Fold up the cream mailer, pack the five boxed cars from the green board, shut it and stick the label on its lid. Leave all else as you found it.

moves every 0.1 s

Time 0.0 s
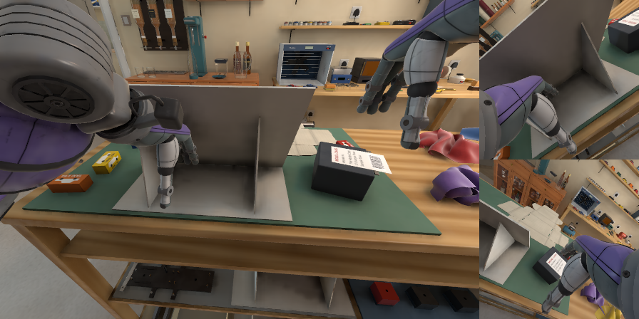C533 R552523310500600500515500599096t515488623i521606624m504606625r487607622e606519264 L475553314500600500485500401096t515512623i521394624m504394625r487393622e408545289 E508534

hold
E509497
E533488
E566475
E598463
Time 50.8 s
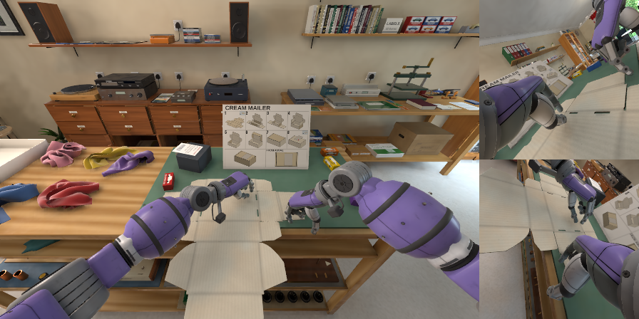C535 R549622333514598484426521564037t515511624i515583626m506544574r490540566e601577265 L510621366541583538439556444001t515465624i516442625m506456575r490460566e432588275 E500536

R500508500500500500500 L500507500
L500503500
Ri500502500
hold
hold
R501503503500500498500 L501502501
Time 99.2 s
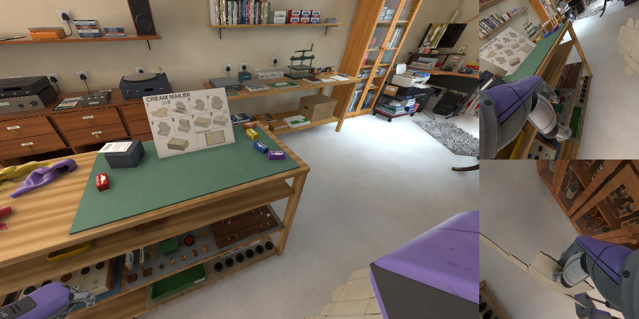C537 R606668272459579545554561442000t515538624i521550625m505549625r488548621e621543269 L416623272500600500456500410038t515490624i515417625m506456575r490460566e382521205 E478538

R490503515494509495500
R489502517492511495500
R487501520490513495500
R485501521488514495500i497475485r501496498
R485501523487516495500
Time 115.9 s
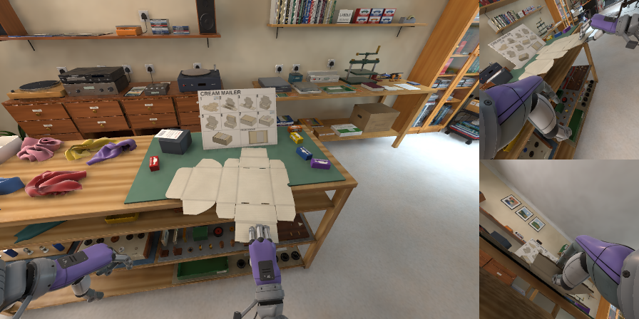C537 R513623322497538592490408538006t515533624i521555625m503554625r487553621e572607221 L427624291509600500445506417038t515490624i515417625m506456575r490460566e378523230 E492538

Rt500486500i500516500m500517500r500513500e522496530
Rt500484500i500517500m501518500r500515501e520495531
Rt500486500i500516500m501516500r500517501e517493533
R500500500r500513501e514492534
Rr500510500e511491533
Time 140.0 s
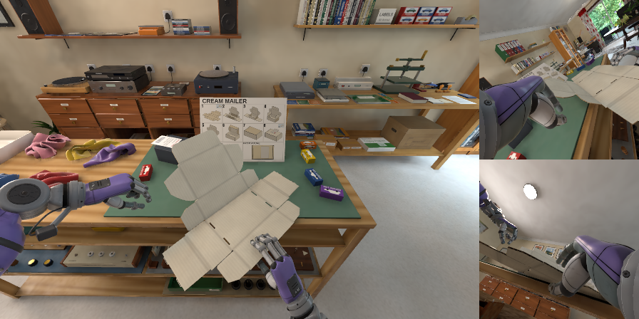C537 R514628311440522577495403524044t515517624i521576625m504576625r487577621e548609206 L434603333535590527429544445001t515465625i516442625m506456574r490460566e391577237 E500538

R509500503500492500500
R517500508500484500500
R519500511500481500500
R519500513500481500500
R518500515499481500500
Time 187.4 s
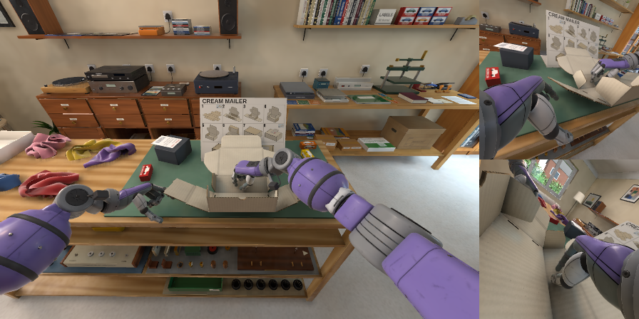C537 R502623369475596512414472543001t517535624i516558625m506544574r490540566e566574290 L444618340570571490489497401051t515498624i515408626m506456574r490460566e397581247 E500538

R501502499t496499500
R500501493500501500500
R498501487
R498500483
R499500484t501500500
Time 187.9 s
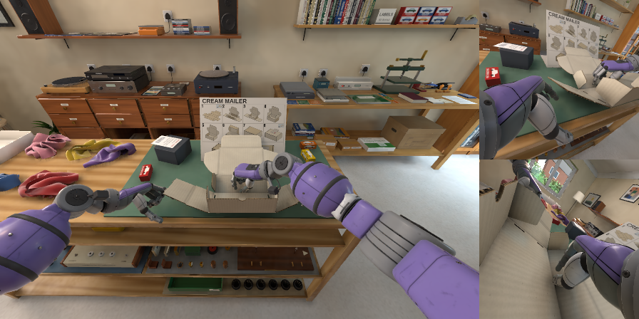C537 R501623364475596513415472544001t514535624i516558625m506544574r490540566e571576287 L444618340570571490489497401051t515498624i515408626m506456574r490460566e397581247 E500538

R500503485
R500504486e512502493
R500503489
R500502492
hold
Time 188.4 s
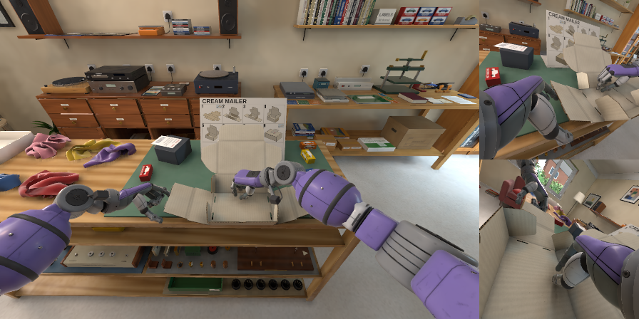C537 R501625358475596513415472544001t514535624i516558625m506544574r490540566e576577283 L443618340570571490489497401051t515498624i515408626m506456574r490460566e397581247 E500538

hold
hold
R500495500t501499501
R501487500
R505472501500498500500
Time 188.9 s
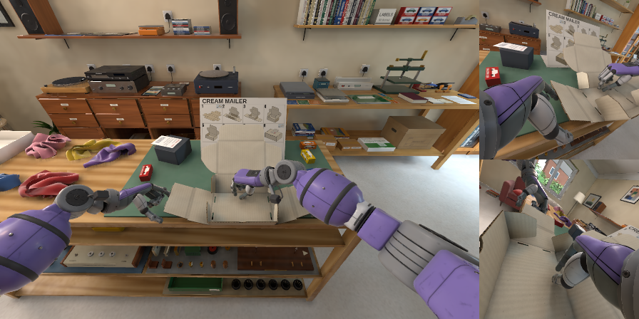C537 R501622358475596512414472544001t515535625i516558625m506544574r490540566e577577283 L444618340570571490489497401051t515498624i515408626m506456574r490460566e397581247 E500538

R510460501500495499500
R519457503499487496500
R527462505498480494500
R532466506499477493500
R535473508502477493500
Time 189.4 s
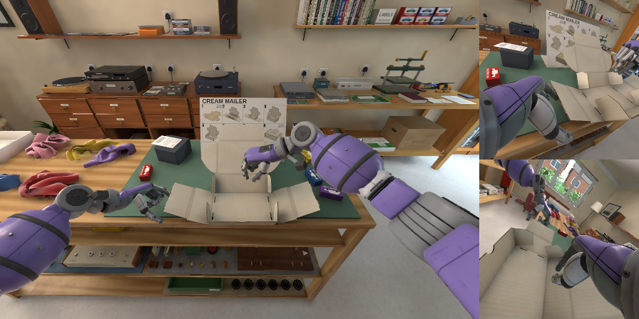C537 R513602359481598506404480520001t515535625i516558625m506544574r490540566e580564290 L444618340570571490489497401051t515498624i515408626m506456574r490460566e397581247 E500538

R540490512508481492500
R541508514513487492500
R528510510510493494500
R510504503
hold
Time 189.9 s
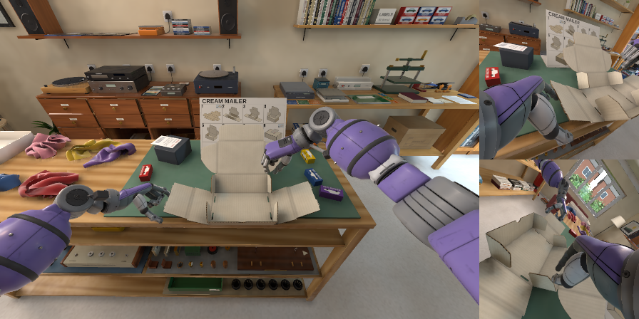C537 R529601365489598517401490497001t515535625i516558625m506544574r490540566e580559292 L443618340570571490489497401051t515498624i515408626m506456574r490460566e397581247 E500538

hold
hold
hold
hold
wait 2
R500502499500501500500t500495500i499506500
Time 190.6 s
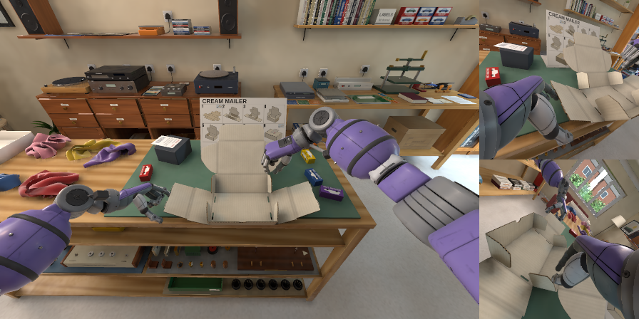C537 R529601365490598517401490497001t515535625i516559625m506544574r490540566e581559292 L444618340570571490489497401051t515498624i515408626m506456574r490460566e397581247 E500538

R501504499t500489500i499511500
R501507500t500484500i499516500
R500509501
R500512500i500507500e500502499
R500514500
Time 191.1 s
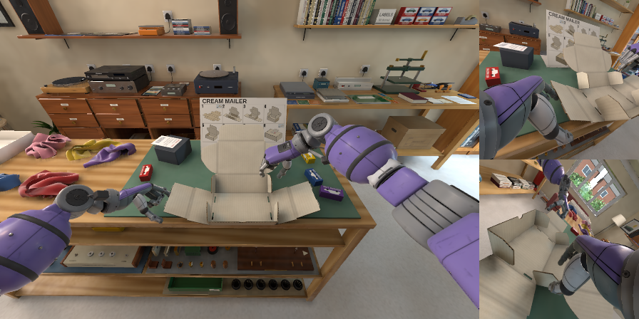C537 R529606364490598517401490498026t515518625i515576625m506544574r490540566e581561291 L444618340570571490489497401051t515498624i515408626m506456574r490460566e397581247 E500538

R500515500
R500516500
R500513500
R500509500
R500505500
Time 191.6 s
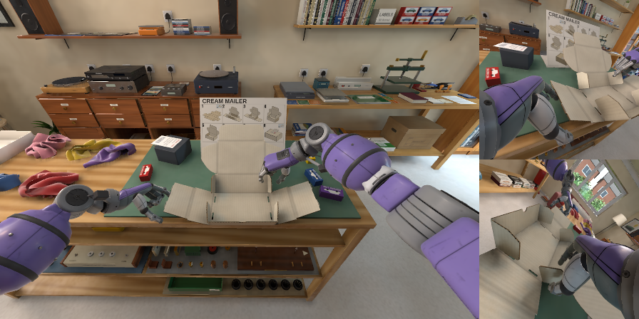C537 R529613364490598517401490498027t515518625i515576625m506544574r490540566e579563291 L444618340570571490489497401051t515498624i515408626m506456574r490460566e397581247 E500538

R500502500
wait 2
Rt500507500i500495500
hold
Rt500506500i500495500
Rt500505500i500495500
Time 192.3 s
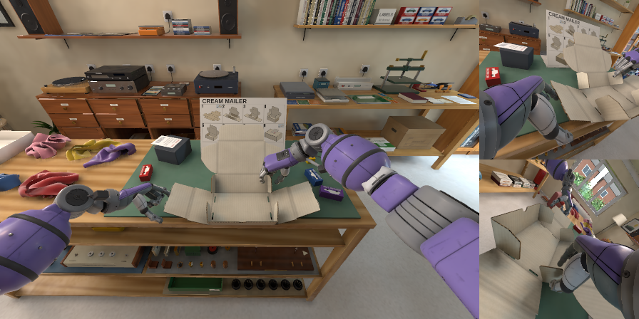C537 R529613364490598517401490498018t515524625i515571625m506543574r490540566e579563291 L444618340570571490489497401051t515498624i515408626m506456574r490460566e397581247 E500538

Rt500505500i500495500
Rt500505500i500495500
Rt500505500i500495500
Rt500505500i500495500
Rt500505500i500495500
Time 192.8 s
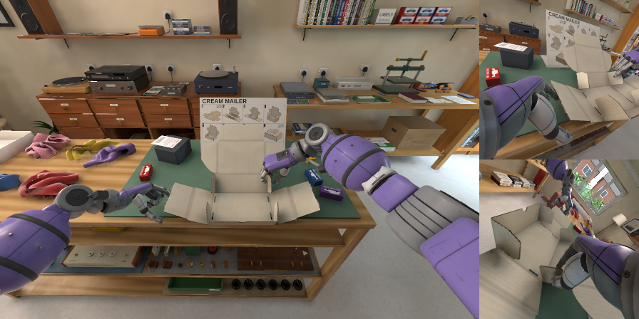C537 R529613364490598517401490498007t515532625i515564626m506543574r490540566e579563291 L444618340570571490489497401051t515498624i515408626m506456574r490460566e397581247 E500538

Rt500505500i501495500
Rt500506500i501495500
Rt500506500i501495500
Rt500506500i500495500
Rt500505500i500495500
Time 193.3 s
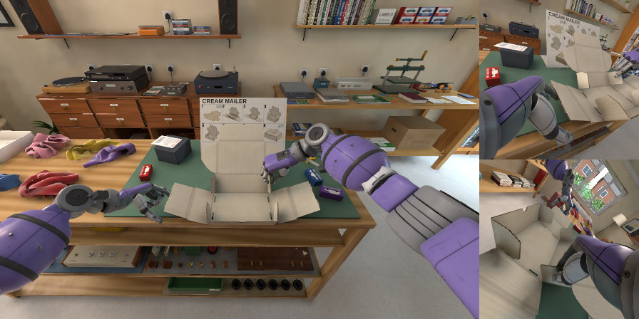C537 R529613364490598517401490498000t515540625i516556626m506543574r490540566e579563291 L444618340570571490489497401051t515498624i515408626m506456574r490460566e397581247 E500538

Rt499502499i500494499
Rt501510496i502491496r500500499
Rt503526488i505476488m500500497r500500497
Rt506540476i508465477
R500501497t506542474i509462474m500500497r500500497
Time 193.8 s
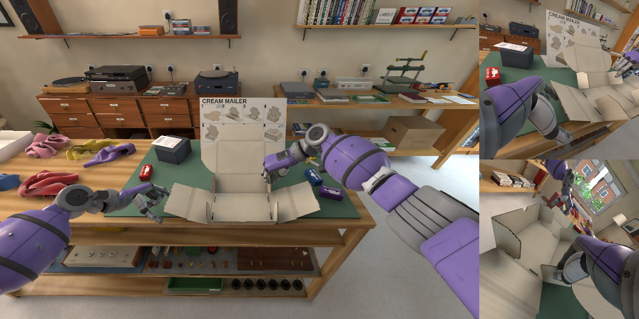C537 R529613364490598517401490498000t515542624i516554625m506544572r490540564e579563291 L444618340570571490489497401051t515498624i515408626m506456574r490460566e397581247 E500538

R499502493m500500497r500500497
R499503490t506540475m500500497
R499504488m500500497r500500497
R499505488m500500497
R498507488m500500497r500501497
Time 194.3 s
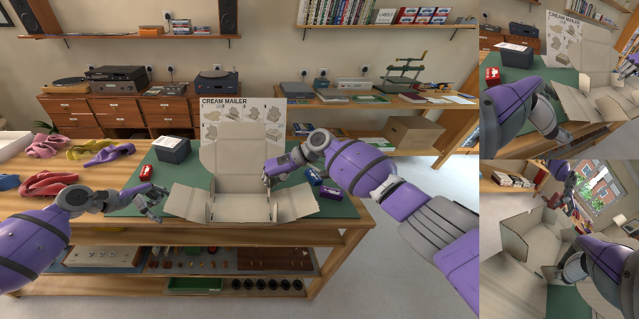C537 R529614360490598518401490498000t515543624i516554625m506544568r490540559e584566287 L443618340570571490489497401051t515498624i515408626m506456574r490460566e397581247 E500538

R498508489
R498509489i509461473m500500497r500501498
R498510490
R499511490 L500500500
R499512492m500501498r500501499
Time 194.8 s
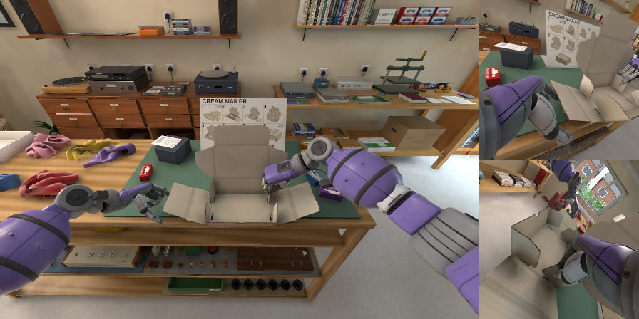C537 R528617355490598518401490498000t515544624i516554625m506544564r490542557e587569283 L444618340570571490489497401051t515498624i515408626m506456574r490460566e397581247 E500538

R498511496
R499511499499500500500
R500512501
R500513500t506537476
Rt506538476r500501500
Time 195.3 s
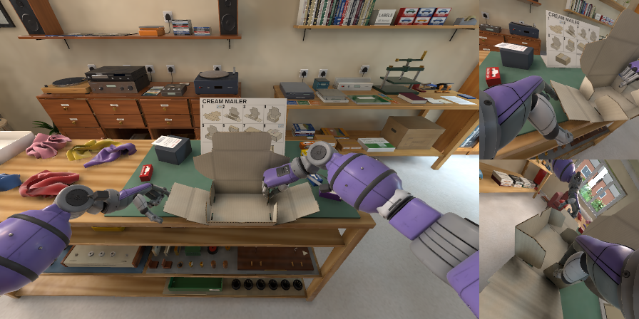C537 R528619354489598518401489499000t516545623i516556626m506545562r490543556e587570283 L444618340570571490489498401051t515498624i515408626m506456574r490460566e397581248 E500538

R501512500
R501512500
hold
L502495499498500499500
L505486494495501497500
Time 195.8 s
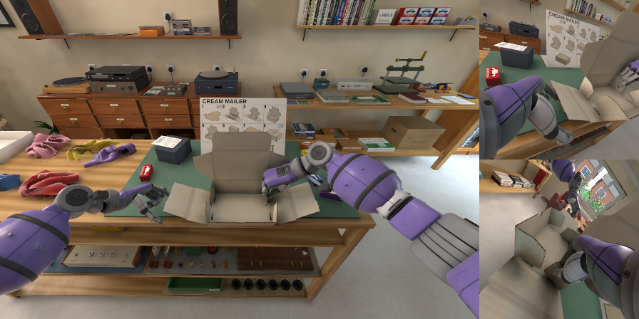C537 R528619354488598518401488499000t516547622i516558626m506545562r490544556e587570283 L444617340570570489489496401051t515498624i515408626m506456574r490460566e397581247 E500538

L510479491496501499500
L517475492500499504500
L523476492503497510500
L526478492505496513500i499501499
L530483490508494516500
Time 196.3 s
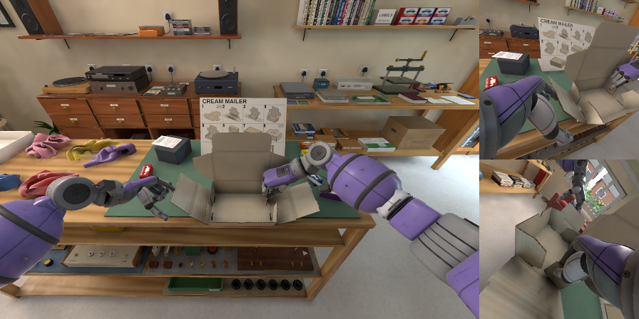C537 R528619354488598518401489498000t516547622i516558626m506545562r490544556e587571283 L453606334562578492492496400051t515498624i515408625m506456574r490460566e391575246 E500538

L533489488512492518500i500501500
L534494488514489519500
L533499490515484519500
L530502492514480519500
L529505492515480517500e549542509
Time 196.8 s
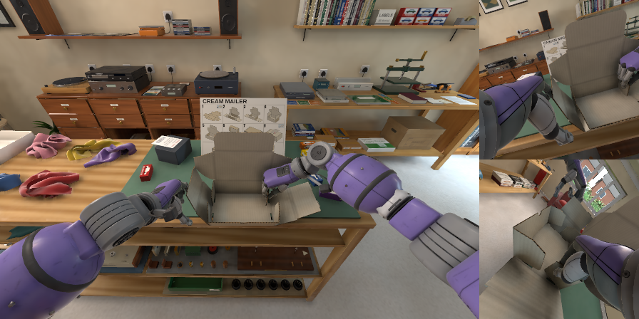C537 R528619354489598518401489499000t516547622i516558626m506545562r490544556e588570283 L469603329528592526516522404051t515498624i513407625m506456574r490460566e403587247 E500538

L529508492518480517500i503502501e549536506
L526512493519484516500i505502501
L522514496519489515500
L516515501518496513500i506504501
L514513509516504510500i506505502
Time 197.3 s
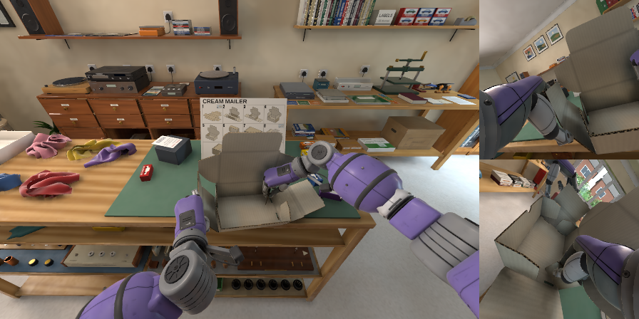C537 R529619355489598519401489499000t517547623i516557626m506545562r490544556e588570283 L476604327496577564532562428054t515500624i512404624m506456574r490460566e421601245 E500538

L513512517514511509500e490494504
L515511522513517510500t502495501i508511504
L516512521508524510500i506512503
L518514516498534510500t505490502i505516503m500500498r500500499
L519516512489531513500t503490501i505516503m500500497r500500497e469467522
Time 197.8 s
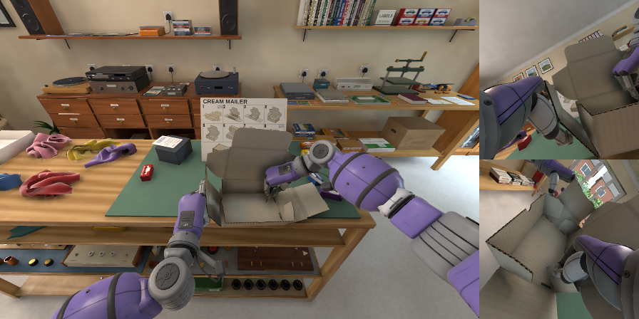C537 R530618356489597520401489500000t520544624i516555625m506545562r490544556e588570283 L480603335515561578504578438057t515498625i510394621m506456574r490460566e407591246 E500538

L519515510481516515500t500492501i505524505m500500497e491477532
L512508511480503516500t500504500i504500501m500500502r500500501e506486536
L510506508480498514500t500506499i503492499
L508507508482496512500t500506499i502491499
Rt501540474i508463475 L509507507484496512500i503494499
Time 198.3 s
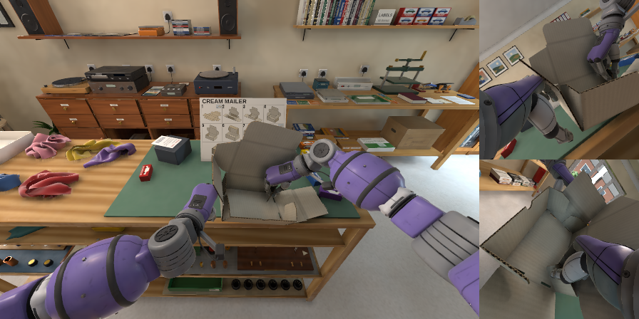C537 R530618356489598519401489500000t521542624i517551624m506545562r490543556e588570283 L485608338508584554485554417050t515497624i514408625m506456574r490460566e408585261 E500538

L508506505488497511500
Li504499501
L505506503495501504500
L504507503496501504500i504502501
Ri507468478 L505506503
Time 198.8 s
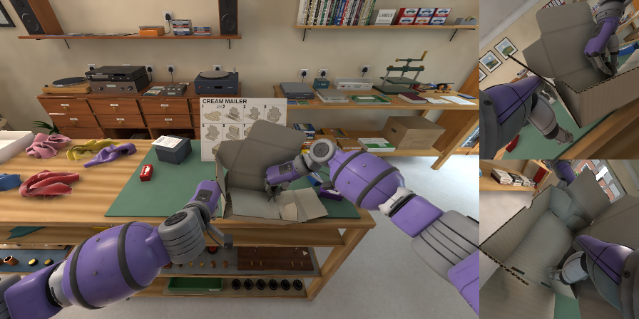C537 R530618356490598519401490499000t522539625i517548623m506545562r490543556e588569283 L485609339502588547484546413053t515498624i514405625m506456574r490460566e411584265 E500538

L503506501498502502500i505503501
L499506499500504497500i505504501
L495508499497507494500i505504502
L492509499491510492500i505503501
L491512499486512490500i505501501
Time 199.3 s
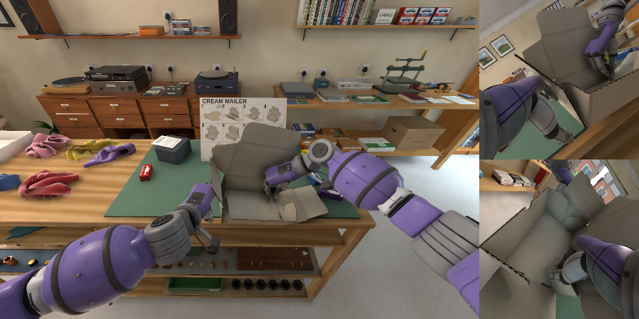C537 R529618355490598519401490499000t522539625i517549623m506545562r490544556e587570283 L482611338514589543482545412050t515498624i514410626m506456574r490460566e404581260 E500538

L490514500483513488500e477471501
L491513501481511487500i506499500
L491513501480509487500
L491511500481506486500i505498500
Rt500543474i508466476 L490509501482504486500
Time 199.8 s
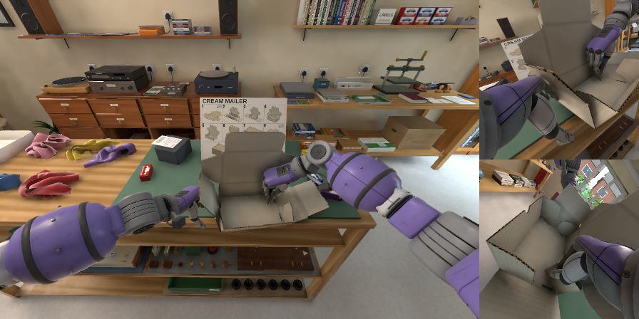C537 R528619354490598518401490498000t522541624i517550624m506545562r490544556e587570283 L477618336540591508476519405050t515498624i517410626m506456574r490460566e395568262 E500538

L484508502483502486500i503498500
L477506502486499486500i502498500
L468504502490497486500i502498500
Rt500540475 L461503501492495487500i501498500
L457502501493494489500i497500500
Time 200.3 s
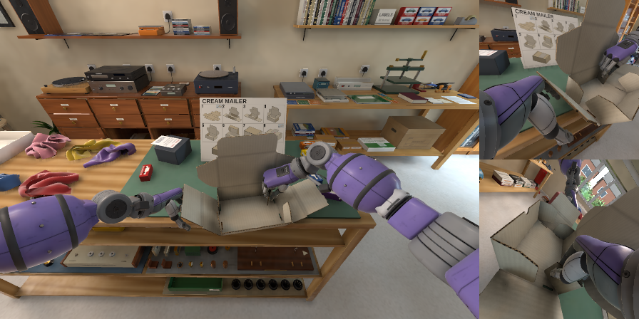C537 R528620354489598518401489498000t522542624i517552624m506545562r490544556e587570283 L464621335562577489481501402051t515498624i520408626m506456574r490460566e389560259 E500538

L456502501495496491500i495500499
L466502500497498494500
L485501500i498500500
Ri509463474
L501501500499500500500
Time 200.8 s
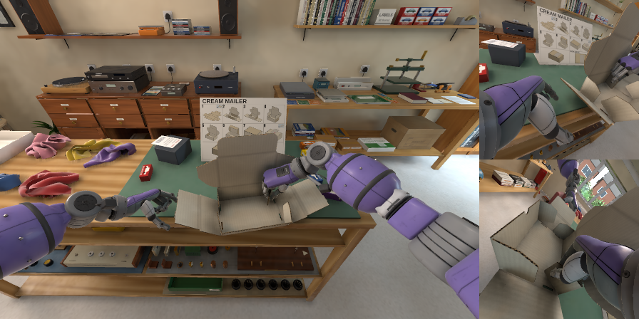C537 R528620354489598518401489498000t522542624i517552624m506545562r490544556e587570283 L450620336570571488485498401051t515498624i515408625m506456574r490460566e387561253 E500538

hold
hold
L500498480504503508500
L499496459507506515500
L499494452508508517500
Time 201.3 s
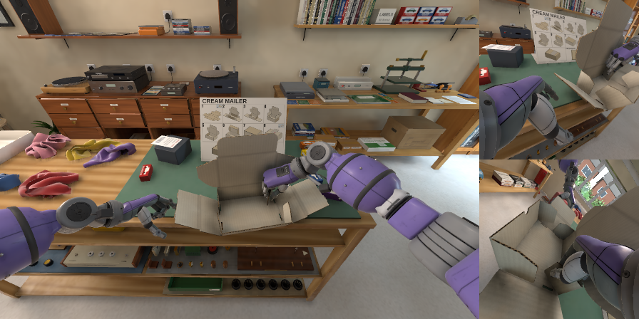C537 R528620354489598518401489498000t522542624i517552624m506545562r490544556e587570283 L449620327561579489481501402051t515498624i515408626m506456574r490460566e383555248 E500538

L501495454508508517500
L506494462508508517500
L510494470507508516500
L512495475507508516500
R500507499 L521494483509508518500
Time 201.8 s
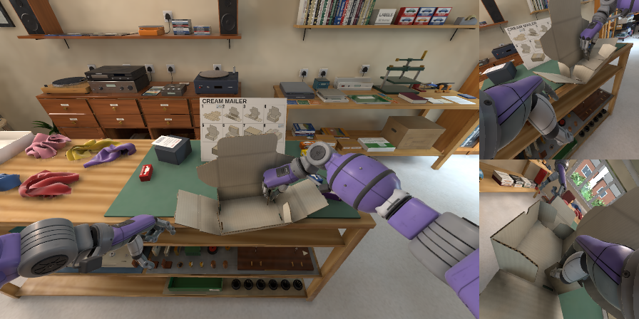C537 R528620354489598518401489498000t522542624i517552624m506545562r490544556e587570283 L452617307532595495465507406051t515498624i515408626m506456574r490460566e378545238 E500538

R500504500 L532492491510509520500
R500502500 L526492504508506515500
R500500501 L510495514
R500499501500502500500 L497499515500502501500
R499500501500504500500e504497499 L492501512500503500500
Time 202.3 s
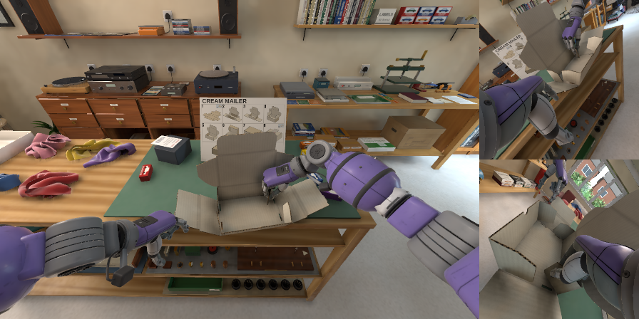C537 R528619354490598518401490499000t522542624i517552624m506545562r490544556e587570283 L460614309512599504455509411051t515498624i515408626m506456574r490460566e381552245 E500538

R499501500500506500500 L490501512500504500500
R499501500500507501500 L489500514500505500500
R498501500500508501500t499539476i509462473 L488501516500505500500
R497501501499508500500 L487501517500505500500
R496502500499508500500 L487501517500506500500
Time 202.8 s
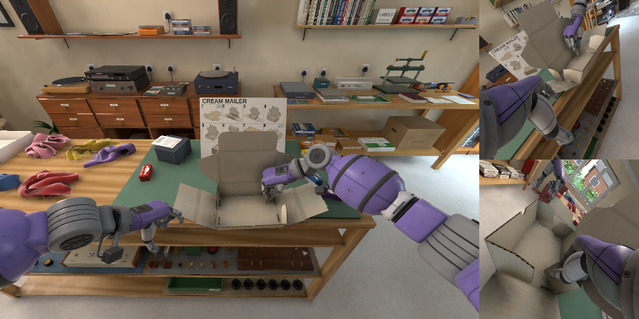C537 R527619355492598519401490511000t522542624i517552624m506545562r490544556e589570281 L454615316512599503448509415051t515498624i515408626m506456574r490460566e381550246 E500538

R497501500500508500500 L488500516500506500500
R498501499500507500500 L490500514500504500500
R498501499500506501500 L492500512500503500500
L495500508500503500500
hold
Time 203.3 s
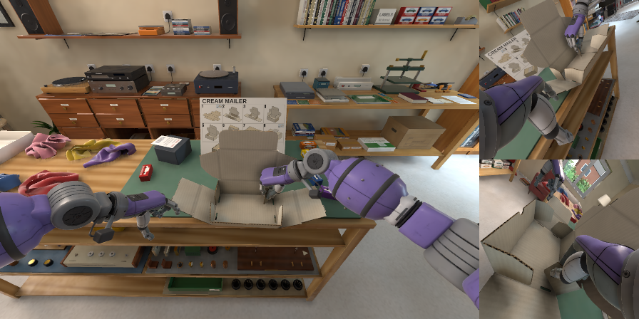C537 R526619355494598519403489524000t522543624i517552624m506545562r490544556e591570280 L449614324512599502440509420051t515498624i515408626m506456574r490460566e382550249 E500538

hold
hold
L499501500
R500501500500499500500
R500501502500493500500
R499501503500487500500
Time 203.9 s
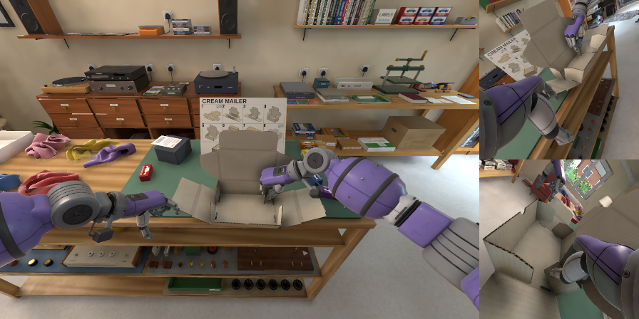C537 R526619355493598519402490519000t523543624i517552624m506545562r490544556e590570281 L448614324512599502440509420051t515498624i515408626m506456574r490460566e382550249 E500538

R499501504500484500500
R499501505500484500500
R500501504500485500500t496538477i509462472
R500501503499487501500 L497502498499498498500
R500501504495492502500 L485506493495493492500
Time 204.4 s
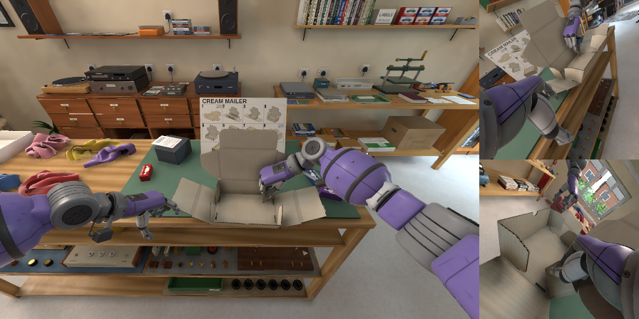C537 R525619356488598515401489492000t525544623i517551624m506545562r490544556e582568287 L448615323513599501441509420051t515498624i515408626m506456574r490460566e381549248 E500538

R501501503492497503500 L475510492491488486500
R501502502492499503500t493536478 L476511501489485482500
R500503501495500503500 L485510513489484481500
R500506500 L493507524488484480500
R500508499500500501500 L500504531488484481500
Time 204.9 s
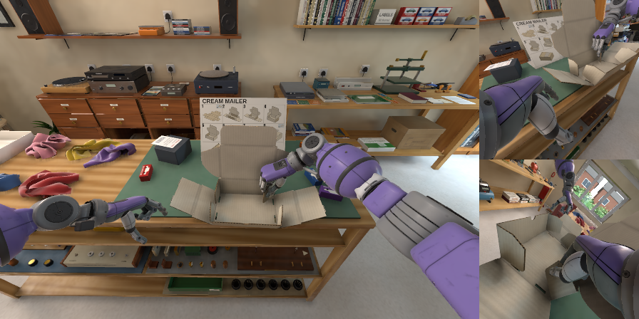C537 R526619357483598505402484491000t525544623i517551624m506545562r490544556e576567290 L440619327545589490468506406051t515498624i515408626m506456574r490460566e381551246 E500538

R500509499 L506503536488484481500
R501510500 L508502534490485483500
R501510500 L505501521495491491500
Rt497538475i508464475
L500499501500500500500
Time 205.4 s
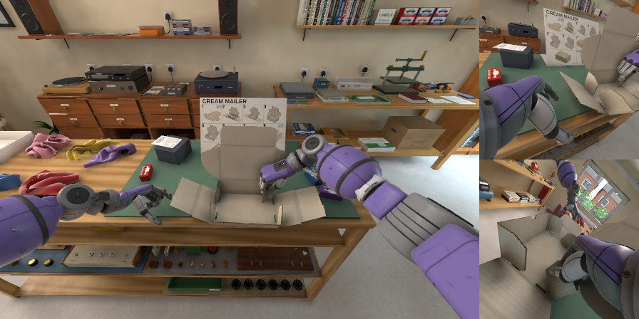C537 R525619357483598506402483490000t525545623i517552624m506545562r490544556e576567290 L443619339566574490488498401051t515498624i515408626m506456574r490460566e386559254 E500538

hold
hold
L512490503496502496500
L523478504493504492500
L525474500497503497500e499488508
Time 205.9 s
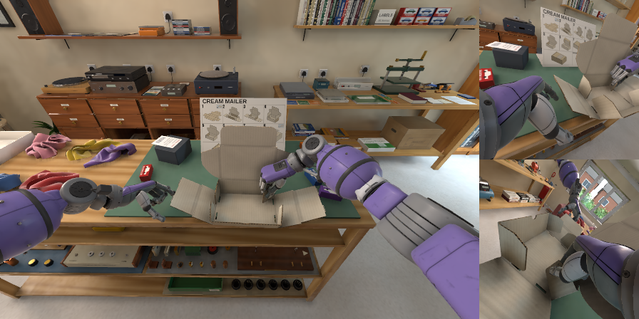C537 R526619357483598506402483490000t526546623i517552624m506545562r490544556e576567290 L448614340570569484484493402051t515498624i515408626m506456574r490460566e387558257 E500538

L522476495502500505500
L521480492505497511500
L522482491506496512500
L522486491507496512500
L520493491508495511500
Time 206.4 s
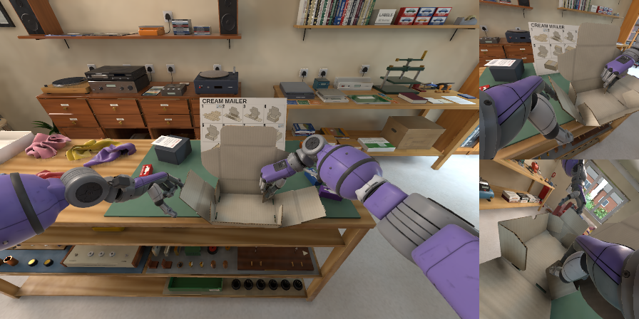C537 R525619357483598506402483490000t526546623i517552624m506545562r490544556e576567290 L459604335557582493489499401051t515498624i515408626m506456574r490460566e384548257 E500538

L519496492509494511500i500501500
L519496492509493510500
L522499492510490513500e511527506
L527502491512484516500e523543515
L529503491515479517500
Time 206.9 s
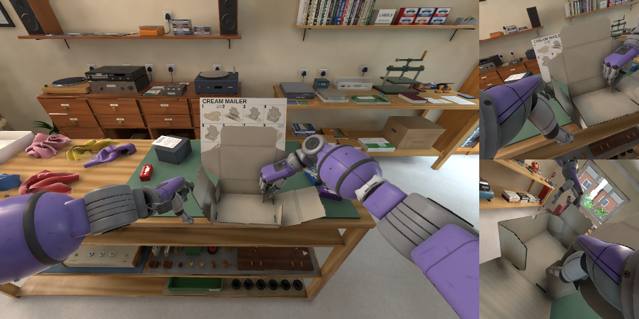C537 R526619357483598506402483490000t526546623i517552624m506545562r490544556e576567290 L471603330535592518505517402051t515498624i515409626m506456574r490460566e389559260 E500538

L527505491520478517500
L524508492523479517500
L519511492523483514500e547542513
L513510496522490511500i501500499e533527505
L508508505519499508500e515513500
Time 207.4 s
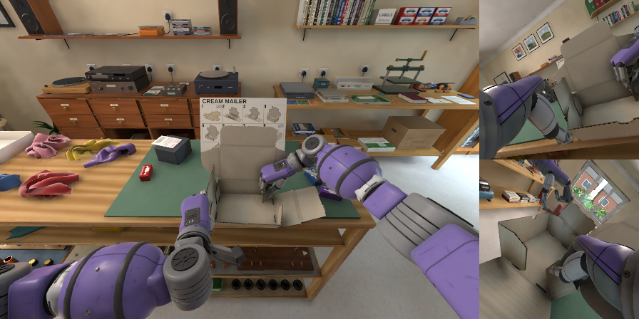C537 R525619357483598506402483490000t526546623i517552624m506545562r490544556e576567290 L480606328500580560526558423051t515498624i515409625m506456574r490460566e412582269 E500538

L507506513518506506500e502503499
L506503518516512505500e492494500
L506502519513519504500e483485500
L507502514504529504500i500500501e470472498
L507502510495533506500e466463498
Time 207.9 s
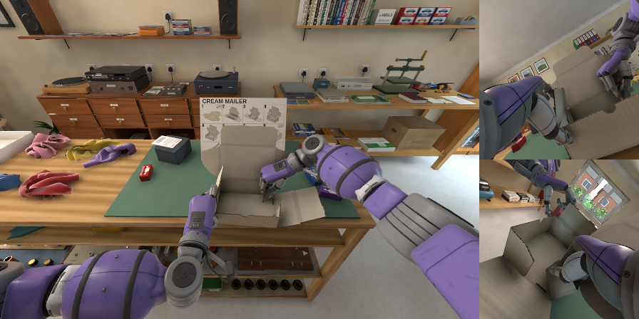C537 R525619357483598506402483490000t526546623i517552624m506545562r490544556e576567290 L485606336515563576499577436052t514499624i515408625m506456574r490460566e405576268 E500538

L508502507487519509500e483470507
L509504508483504511500t501498500e502480518
L509505508482498511500
L508505507483496510500
L507505506485495510500t501497501
